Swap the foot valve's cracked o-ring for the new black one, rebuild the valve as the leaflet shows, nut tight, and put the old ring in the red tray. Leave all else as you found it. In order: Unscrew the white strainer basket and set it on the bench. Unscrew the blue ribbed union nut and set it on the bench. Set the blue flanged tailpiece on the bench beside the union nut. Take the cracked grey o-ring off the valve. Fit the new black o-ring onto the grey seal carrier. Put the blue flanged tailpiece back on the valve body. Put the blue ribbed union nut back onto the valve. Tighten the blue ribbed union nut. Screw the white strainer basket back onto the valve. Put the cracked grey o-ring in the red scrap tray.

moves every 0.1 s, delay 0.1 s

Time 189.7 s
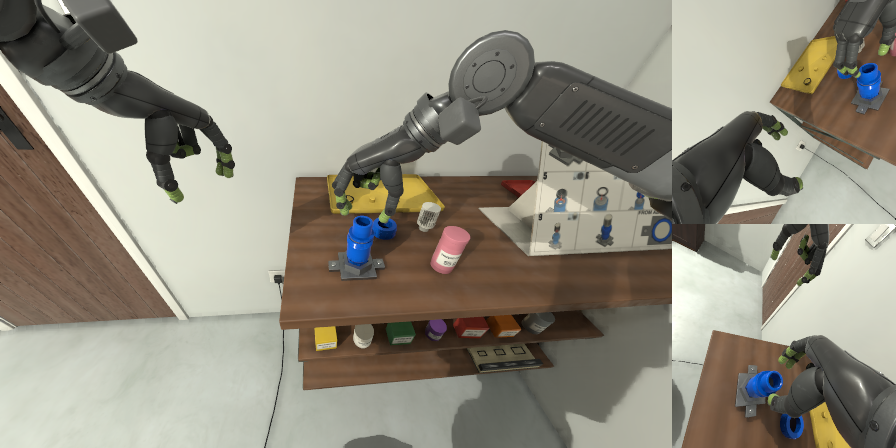C539 R514552327499600500406499535050t515515624i524580625m507580625r490540566l478539560e602527285 L452542325500600499463499407069t515495625i524411626m506410625r490460566l479461559e392540267 E492522

R499509498t500505500i500498500m500498500r500500499l501500499
R499510499t500502500i500498500m500498500l501500500
R499511499t500506500i500497500m500497500
R499511499t500500499i500498500
R499509499t500499500i500499500m500499500
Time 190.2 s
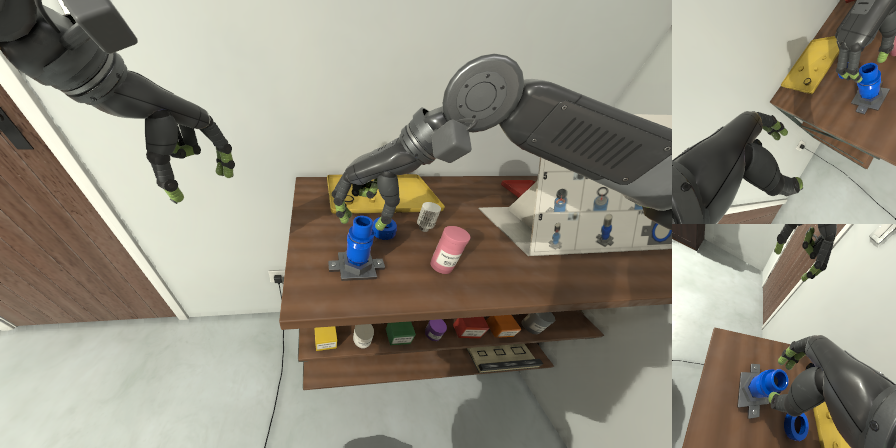C539 R514557327499600500406499535043t515519625i524577626m506577625r490540566l479539559e603530285 L452542325500600499463499407069t515495625i524411626m506410625r490460566l479461559e392540266 E492522

R500506499t500498500e500500500
R500503499
hold
hold
hold
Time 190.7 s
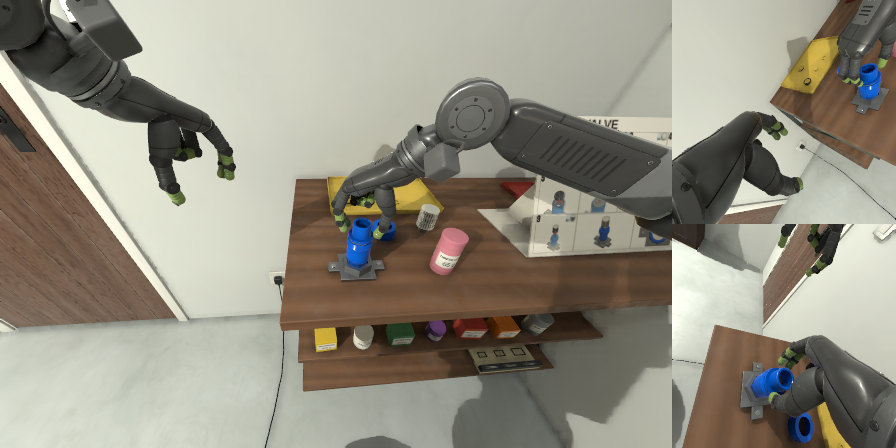C539 R513561327499600500406499535044t515517624i524576626m506576625r490540566l479539559e603531286 L452543325500600499463499407069t515495625i524411626m506410625r490460566l479461559e392541267 E492522

hold
Rt500505500i500495500m500495500
hold
Rt500505500i500495500m500495500
Rt500504500i500494500m500495500
